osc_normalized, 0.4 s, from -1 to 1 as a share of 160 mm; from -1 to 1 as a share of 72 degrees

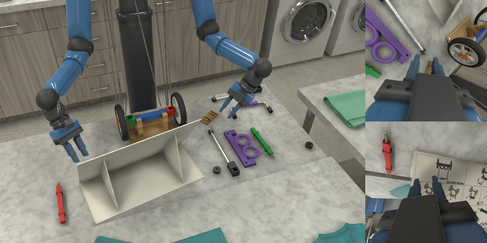R 590 -328 122, 48 28 -83, -60 79 -8, 30. L 510 248 125, 1 -56 -83, -64 -64 43, 31. Base. Camera 1489 -206 1062, -71 20 -68, 27 96 0

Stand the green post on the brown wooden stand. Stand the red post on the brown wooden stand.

[0.223, -0.241, 0.006, 0.046, -0.050, -0.197, 0.38, 0.183, 0.215, -0.005, 0.123, 0.085, 0.144, 0.28, 0.000, 0.000, 0.000]
